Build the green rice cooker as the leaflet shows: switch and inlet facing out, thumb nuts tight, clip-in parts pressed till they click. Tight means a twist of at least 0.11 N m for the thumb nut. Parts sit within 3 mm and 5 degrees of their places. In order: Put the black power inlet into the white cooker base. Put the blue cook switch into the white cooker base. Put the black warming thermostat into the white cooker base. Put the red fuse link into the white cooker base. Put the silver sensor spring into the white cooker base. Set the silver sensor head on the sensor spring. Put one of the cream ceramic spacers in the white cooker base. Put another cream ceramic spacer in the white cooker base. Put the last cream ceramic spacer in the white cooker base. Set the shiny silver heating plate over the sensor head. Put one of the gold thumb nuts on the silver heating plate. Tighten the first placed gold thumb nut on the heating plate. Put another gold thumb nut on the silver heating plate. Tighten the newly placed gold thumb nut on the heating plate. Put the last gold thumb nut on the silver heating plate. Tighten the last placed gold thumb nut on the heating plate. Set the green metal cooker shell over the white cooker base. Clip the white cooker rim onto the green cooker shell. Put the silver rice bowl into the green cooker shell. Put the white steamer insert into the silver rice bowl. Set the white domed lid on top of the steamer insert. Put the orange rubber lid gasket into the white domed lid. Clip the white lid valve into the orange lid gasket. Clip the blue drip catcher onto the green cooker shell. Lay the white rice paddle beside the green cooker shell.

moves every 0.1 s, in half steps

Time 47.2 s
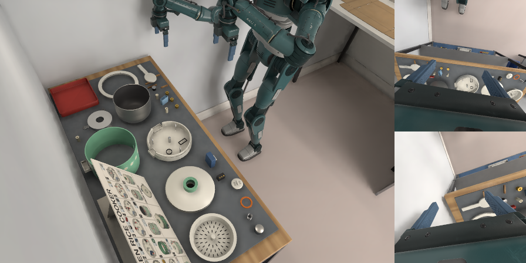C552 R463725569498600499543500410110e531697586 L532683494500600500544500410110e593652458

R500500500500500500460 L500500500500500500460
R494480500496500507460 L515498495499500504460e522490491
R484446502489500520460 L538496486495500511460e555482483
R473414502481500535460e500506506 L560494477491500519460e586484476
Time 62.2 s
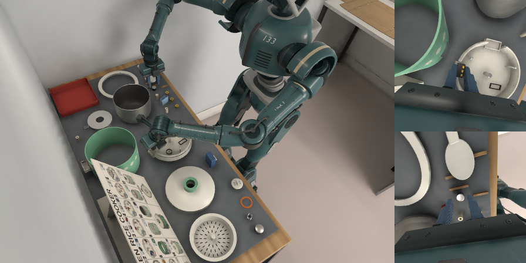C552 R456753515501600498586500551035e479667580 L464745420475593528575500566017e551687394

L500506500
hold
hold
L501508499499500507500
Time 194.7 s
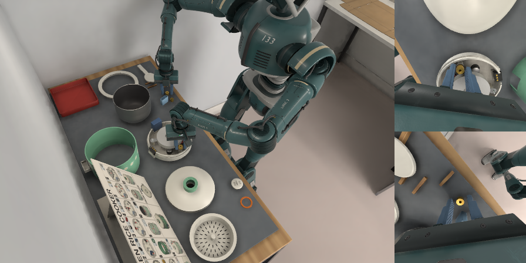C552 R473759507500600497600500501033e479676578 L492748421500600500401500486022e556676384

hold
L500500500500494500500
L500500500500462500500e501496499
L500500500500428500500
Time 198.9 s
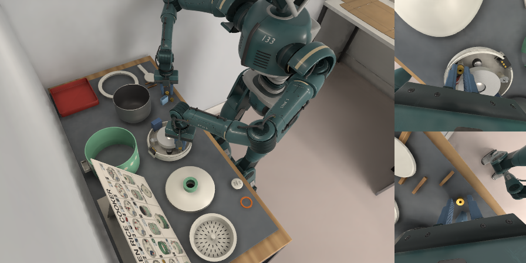C552 R473759507500600497600500501033e479676578 L492748421500600500403500525016e556676384

hold
L500500500500482500514e497492500
L500500500500460500506
L497500500501432501500
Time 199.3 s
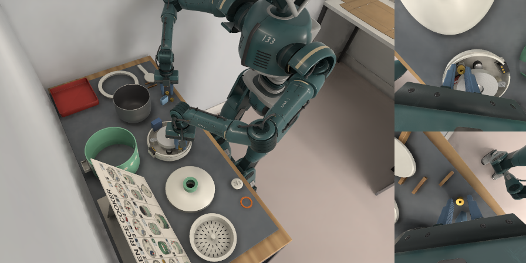C552 R473759507500600497600500501033e479676578 L492748421500600500400500507021e556675384

L497500500500412500500
L500500500500404500500
L500500500500402500500
L501500499500402500500e504504498
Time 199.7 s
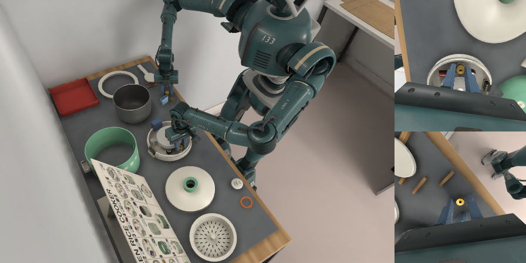C552 R473759507500600497600500501033e479676578 L492748421500600500419500442022e556677384

L501500499500406500500
L500500500500422500500
L501502501500442500500
L499500501500468500500
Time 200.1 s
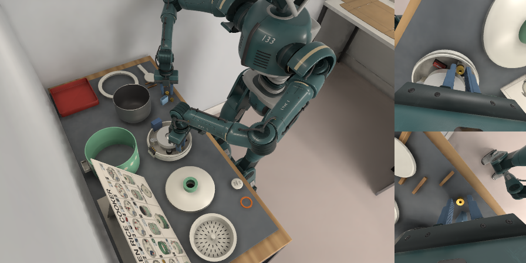C552 R473759507500600497600500501033e479676578 L492748420500600500458499409022e557679384

hold
hold
hold
hold
L500500500500500500478
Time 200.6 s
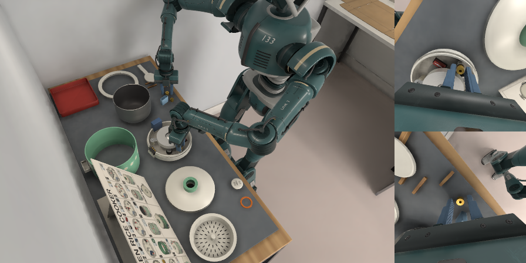C552 R473759507500600497600500501033e479676578 L492748420500600500459500409021e557679384

hold
hold
hold
L500500500500506500500
L500500500500536500500
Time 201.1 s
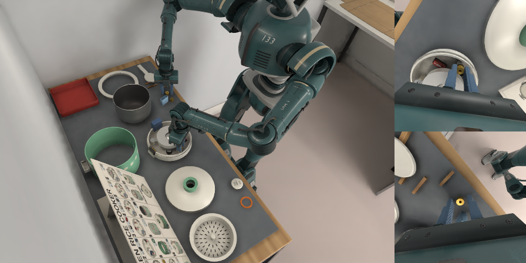C552 R473759507500600497600500501033e479676578 L492748420500600500458500409017e557679384

L500500500500562500500e499492499
L501500501500550500500
L501500501500522500500
hold
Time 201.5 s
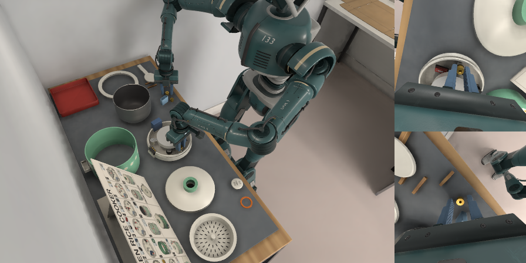C552 R473759507500600497600500501033e479676578 L492748420500600500433499426017e557678384

hold
L500500503500530500500
L500500503500554500500
L500500503500542500500
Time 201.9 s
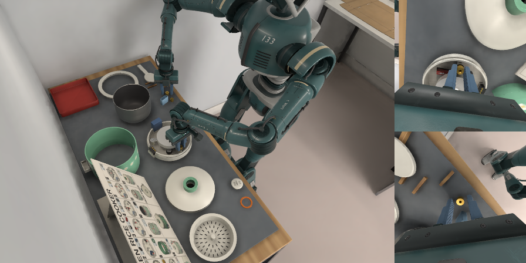C552 R473759507500600497600500501033e479676578 L492748421499600500420499440016e556677384

L501500501501516499500
hold
hold
L501500501500528500500
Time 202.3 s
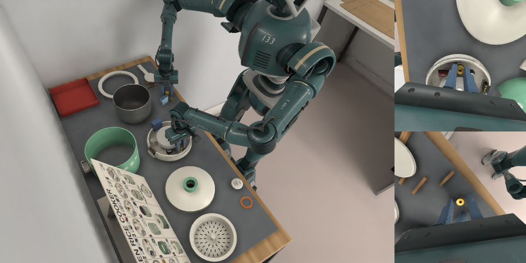C552 R473759507500600497600500501033e479676578 L492748421500600500416500446016e556677384

L501500501500552500500e497490500
L501500501500544500500
hold
hold
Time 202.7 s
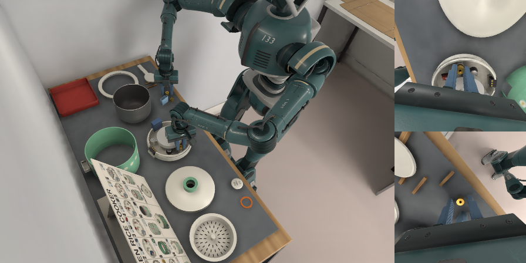C552 R473759507500600497600500501033e479676578 L492748421499600500405499468016e556676384

hold
R500500500500500500468 L501500501500504500515
L501500501500504500508
hold
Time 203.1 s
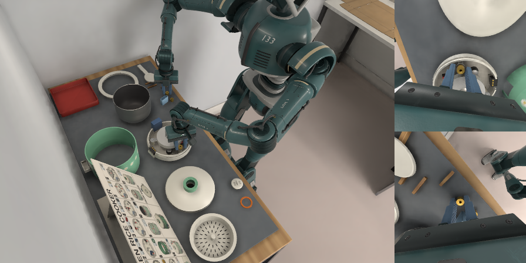C552 R473759507500600497600500501017e479676578 L492748421499600500405499469024e556676384

hold
hold
hold
R500488500 L501488499500498500500
R500468497 L503470497500496500500
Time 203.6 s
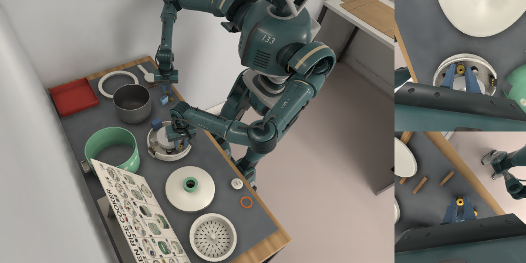C552 R473757507500600497600500501016e479676578 L492747421499600500405499469024e556676383

R502444486 L512456493500488500500
R506430467 L528452482500472500500
R516434436 L543460469501456499500
R525456403e460498411 L554468460501446499500
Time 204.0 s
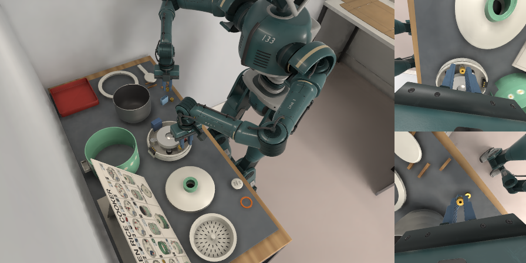C552 R475744498500600497600500501016e476673574 L498738416500600500415500448024e562672378

R529476379 L559474457500440500500e564484461
R528482370501498501500 L561476456500436500500e567482464
R530482372500498500500 L561478456500436500500
R530484374 L561478458501438499500
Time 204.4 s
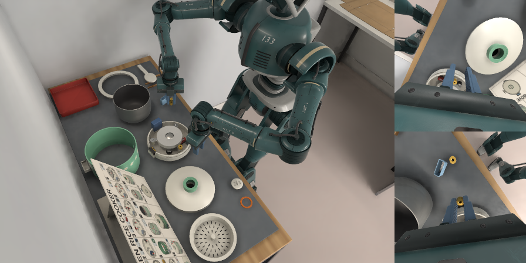C552 R481740472500600498600500502016e469675548 L511733406499600500446499416024e576669371

R527490383 L557480463500444497500
R524496399 L548482466500452497500
R517510426500498500500 L533488476500466500500
R511526456 L515494490500484500500
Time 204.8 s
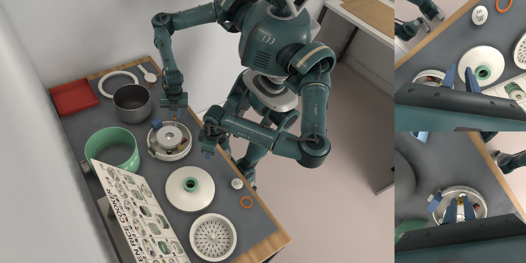C552 R486741452500600499600500503016e470677527 L520729400499600500474500403024e587667367

R505528480
R500516494
hold
hold
R503504500
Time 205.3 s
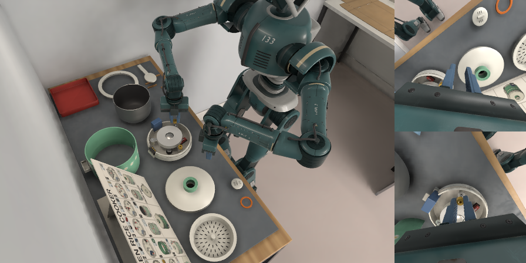C552 R486744451500600498600500503016e471679524 L520729400500600500474500403024e588667367

R503508500499502501500
R503508500
R501504501500500500500
hold
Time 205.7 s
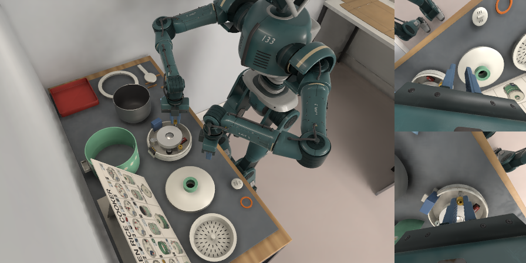C552 R486745451499600498600501502016e471680524 L520729400500600500474500403024e588667367

hold
R501506499
R501512499
hold
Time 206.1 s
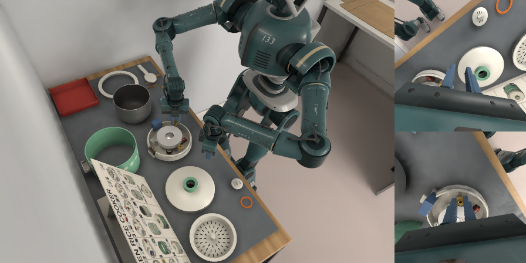C552 R486747451500600498600500502016e472680524 L520729400500600500474500403024e588667367

hold
hold
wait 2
R499504499e499494499
R500508500
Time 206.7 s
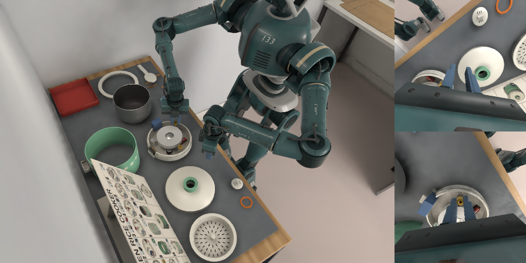C552 R486747451500600498600500502016e472680524 L520729400500600500474500403024e588667367

R500508500
R500508500500506500500
R500506500500538500500
R500506500500574500500
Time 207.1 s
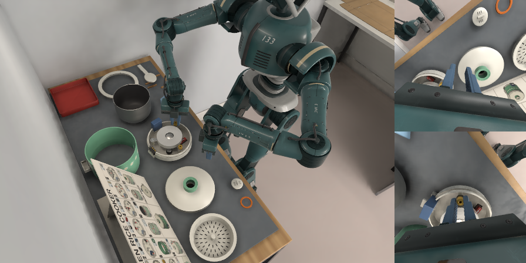C552 R486748451499600498599501485016e472681524 L520729400500600500474500403024e588667367

R500506500500594500500
R500506500500592500500
R500502500500560500500
R500500500500524500500e500498500
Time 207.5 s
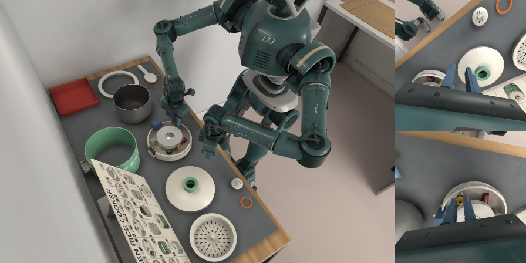C552 R486748451498600499579501438016e472684524 L520729400500600500474500403024e588667367

L500500500
hold
hold
hold
R500500500500500500515
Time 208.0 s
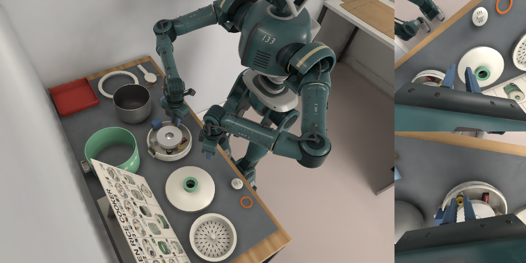C552 R486748451498600499578501438016e472683524 L520729400500600500474500403024e588667367

R500500500500500500508
hold
hold
R499494499
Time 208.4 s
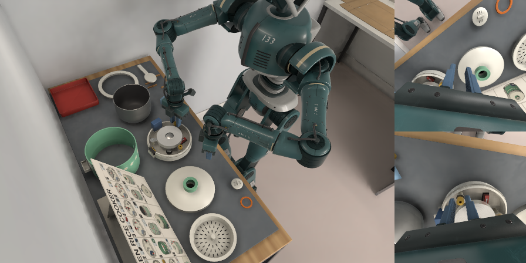C552 R486748451498600499578501438024e472683524 L520729400500600500474500403024e588667367

R499484499
R499482499
R500490500
hold
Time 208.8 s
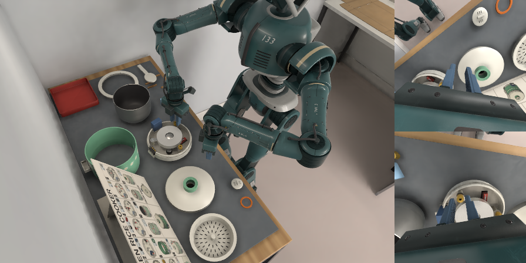C552 R486745451498600499578501438024e472682524 L520729400500600500474500403024e588667367

hold
R500500500500500500476
hold
hold
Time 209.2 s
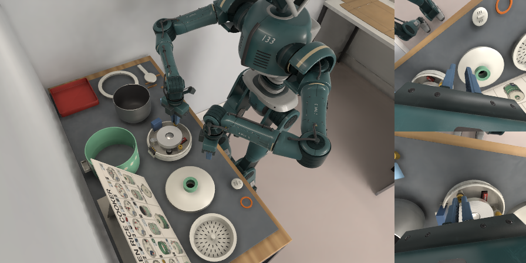C552 R486745451498600499578501438004e472682524 L520729400500600500474500403024e588667367

hold
R500500500500494500500
R500500500500464500500
R500500500500432500500
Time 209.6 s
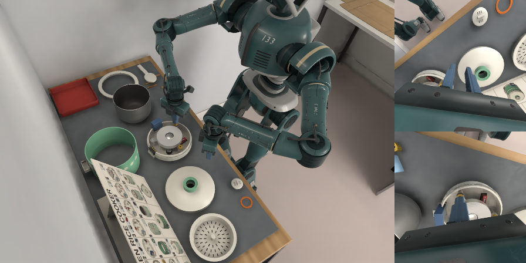C552 R486745451499600498588501452000e472681524 L520729400500600500474500403024e588667367

R500500500500414500500
R500502500500416500500e497486497
R500508500500444500500
R500514500500482500500
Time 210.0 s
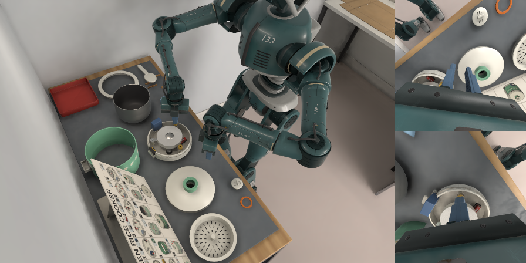C552 R486746451499600498600501498000e472679524 L520729400500600500474500403024e588667367

R500512500500522500500
R500510500500552500500
R500510500500584500500
R500510500500608500500e504516501
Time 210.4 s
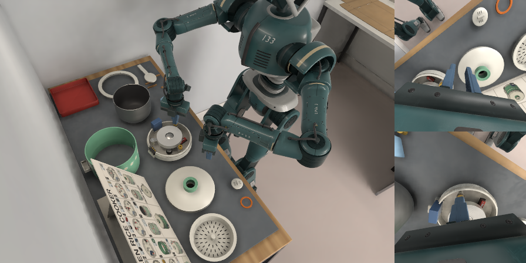C552 R486746451498600498590501456000e472681524 L520729400500600500474500403024e588667367

R500510500500620500500e504518501
R500510500499624499500e504520504
R500508500499624499500
R499508499500624500500
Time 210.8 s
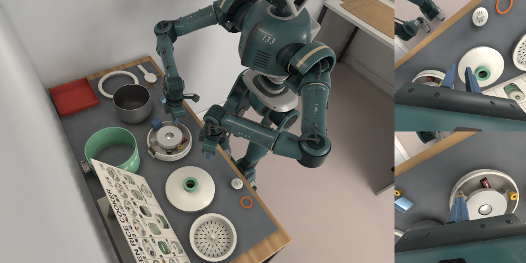C552 R486746451498600500525500403000e473684525 L520729400500600500474500403024e588667367

R499508499500624500500
R499508499500624500500e509522503
R499508499500624500500e507520504
R499508499500620500500e509522503
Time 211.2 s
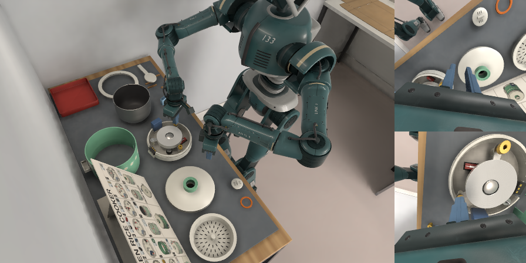C552 R486746451499600502442501418000e474689525 L520729400500600500474500403024e588667367

R499508499499600501500e509522503
R499508499499574501500e507518501
R499500499500542500500
R499494499500518500500
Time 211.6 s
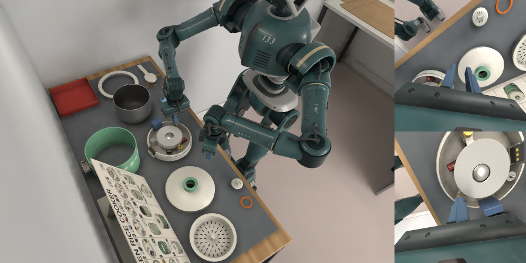C552 R486746451499600502413500451000e475692525 L520729400500600500474500403024e588667367

R499494499
R500496500
hold
hold
R500500500500476500500
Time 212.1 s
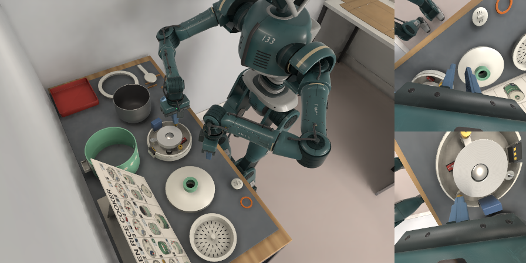C552 R486745451499600502412500452000e475691525 L520729400500600500474500403024e588667367

R500500500500446500500
R500500500500414500500
R500500500500392500500e490476499
R500500500500380500500
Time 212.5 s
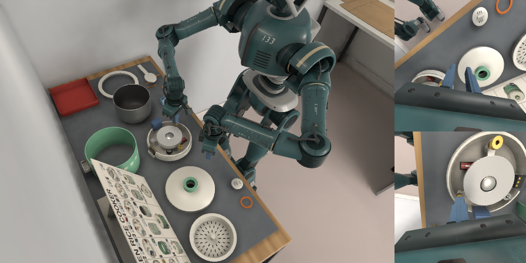C552 R486745451498600501451500413000e474689525 L520729400500600500474500403024e588667367

R500500500500378500500
R500500500500376500500
R500500500500376500500e494478497
R500500500500376500500
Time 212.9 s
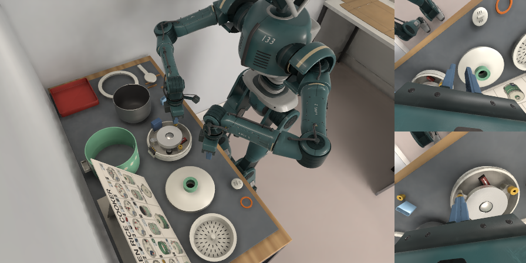C552 R486745451498600499537500407000e473684525 L520729400500600500474500403024e588667367

R500500500500378500500
R500500500501378501500
R499500499501376501500e494476495
R499498499500376500500
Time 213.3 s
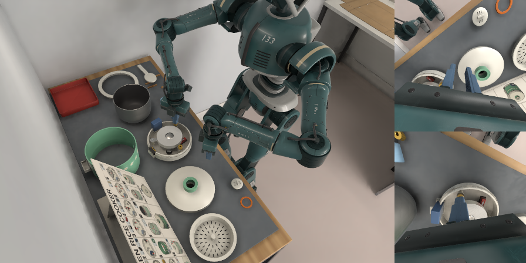C552 R486745450499600498595501469000e472681524 L520729400500600500474500403024e588667367

R500500500500376500500
R501500501501376499500
R500500500500376500500
R500500500500378500500e497480494
